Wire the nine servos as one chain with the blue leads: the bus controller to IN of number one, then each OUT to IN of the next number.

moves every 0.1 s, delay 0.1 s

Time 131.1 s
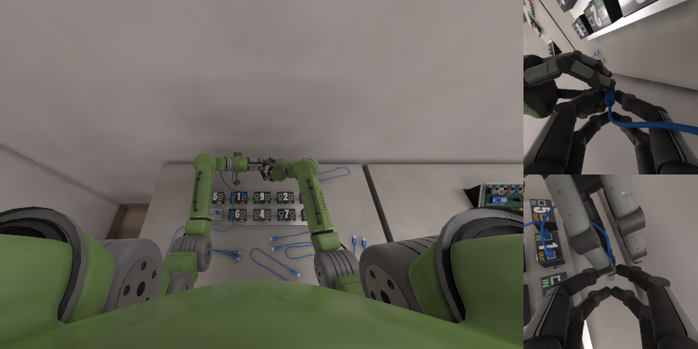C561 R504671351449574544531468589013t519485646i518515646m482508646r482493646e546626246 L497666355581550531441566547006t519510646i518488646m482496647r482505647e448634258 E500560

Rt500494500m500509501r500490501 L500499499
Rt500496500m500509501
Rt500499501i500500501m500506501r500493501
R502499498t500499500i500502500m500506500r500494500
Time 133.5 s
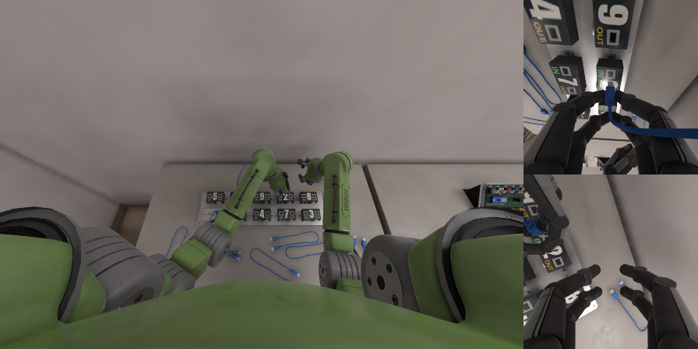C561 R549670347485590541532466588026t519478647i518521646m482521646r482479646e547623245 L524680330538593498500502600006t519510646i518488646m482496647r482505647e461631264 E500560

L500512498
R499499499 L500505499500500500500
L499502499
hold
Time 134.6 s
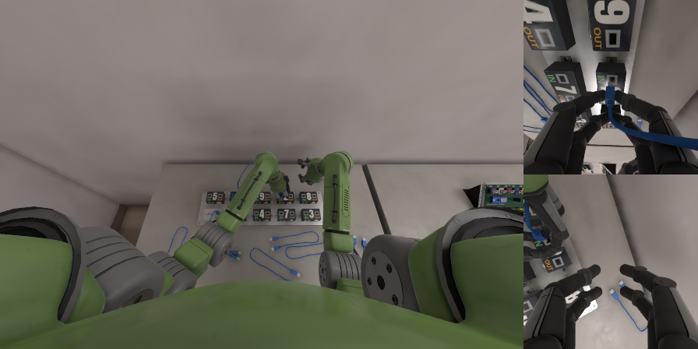C561 R549670347485590541532466588026t519478647i518521646m482521646r482479646e547623245 L525685329537593497502502600006t519510646i518488646m482496647r482505647e462632265 E500560

hold
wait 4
L498503500501500499500
L497506501
L498506500501500499500
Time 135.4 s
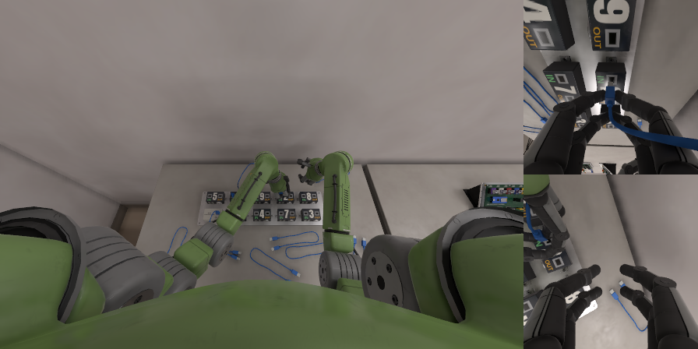C561 R549670347485590541532466588026t519478647i518521646m482521646r482479646e547623245 L525686329537593498503501600006t519510646i518488646m482496647r482505647e462632264 E500560

L500503500
L500503499
L501504499
L500505499
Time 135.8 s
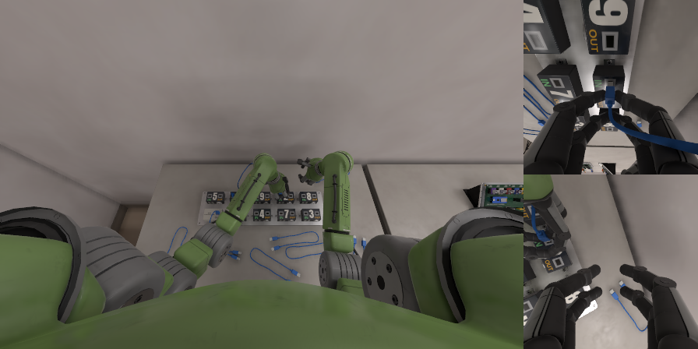C561 R549670347485590541532466588026t519478647i518521646m482521646r482479646e547623245 L525688330538593498503501600006t519510646i518488646m482496647r482505647e461633264 E500560

L499506499
R499500499 L499508499
L499509498
L499510498
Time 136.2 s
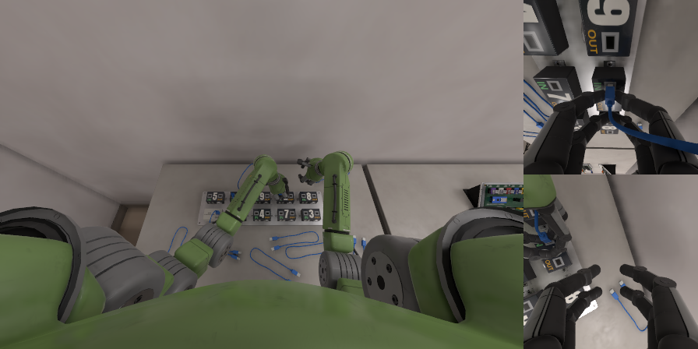C561 R549670347485590541532465588026t519478647i518521646m482521646r482479646e547623246 L525690330538593499503501600006t519509645i518488646m482496647r482505647e462633265 E500560

L499511498
L499512498
L500509498
L500509498
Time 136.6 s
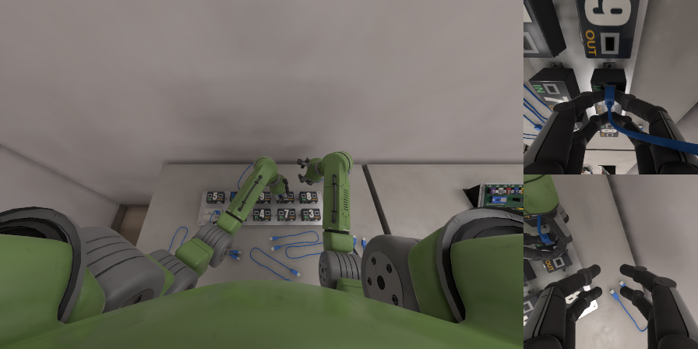C561 R549671347485590541532465588026t519478647i518521646m482521646r482479646e547623246 L525692330538593499502500600006t519509645i518487646m482496647r482505647e462633265 E500560

hold
L499506498
L499502498
L499500499
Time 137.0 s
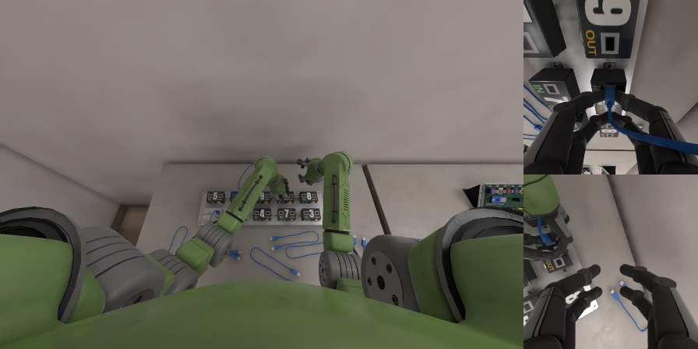C561 R549670347485590541532465588026t519478647i518521646m482521646r482479646e548623246 L525692330538593499502500600006t519509645i518487646m482496647r482505647e462633265 E500560

L499498499
hold
L499498499
hold
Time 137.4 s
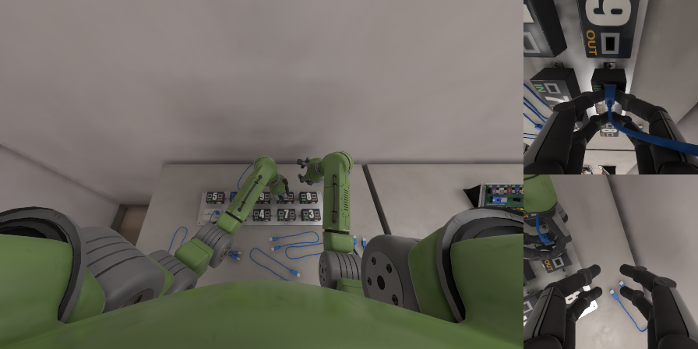C561 R548671347485590541532466588026t519478647i518521646m482521646r482479646e547623245 L525692329538593498503501600006t519509645i518488646m482496647r482505647e461633264 E500560

L499498499
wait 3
L498497499
hold
hold
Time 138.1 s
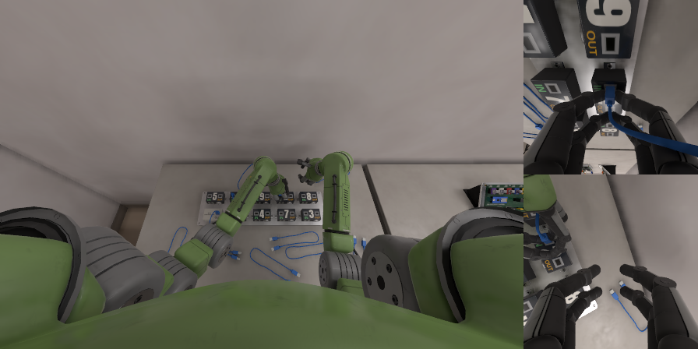C561 R548671347485590541532466588026t519478647i518521646m482521646r482479646e547623245 L524691329538592498503501600006t519510646i518488646m482496647r482505647e461633264 E500560

Lt500471482i500542471m500541466r500459467
Lt500479488i500532481m500530478r500469478
Lt500497497i500511495m500505494r500494494
Lt500510501i500494500m500486500r500514500
R499499499 Lt500511501i500491501m500484501r500516501
Lt500511502i500490501
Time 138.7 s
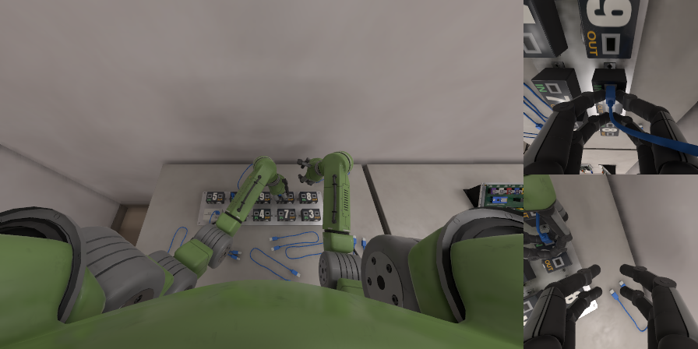C561 R548671347485590541532466588026t519478647i518521646m482521646r482479646e547623245 L524691329538592498503501600010t519513645i518487646m482493645r482507645e461633264 E500560

Lt500505501i500494501m500492501
Lt500501500i500498500r500503500
L500499499t500501500i500499500m500497500r500503500
L501493501t500506500i500493500m500492500r500508500
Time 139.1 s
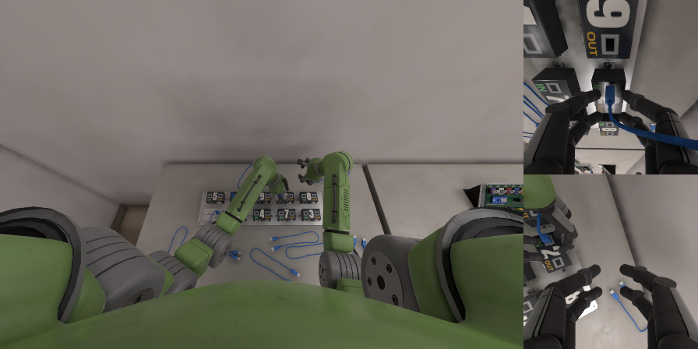C561 R549671347485590541532466588026t519478647i518521646m482521646r482479646e547623245 L524691330538593498503501600028t519522647i518478647m482479647r482520647e461633264 E500560

L502485504t500512500i500488500m500487500r500513500
L502476505t500516500i500483500m500483500r500517500
L501471505t500518500i500482500m500482500r500518500
L498469502t500515500i500484500m500484500r500516500
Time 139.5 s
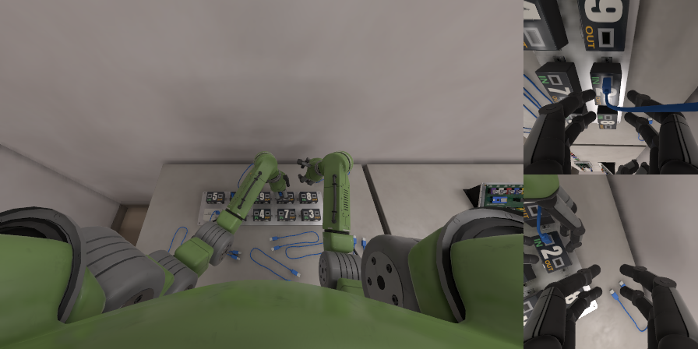C561 R549671347485590541532466588026t519478647i518521646m482521646r482479646e547623245 L525685331538593499502501600050t519533647i518468647m482468647r482532647e462632266 E500560

L495469500
L493469499
L493469500
L493469500
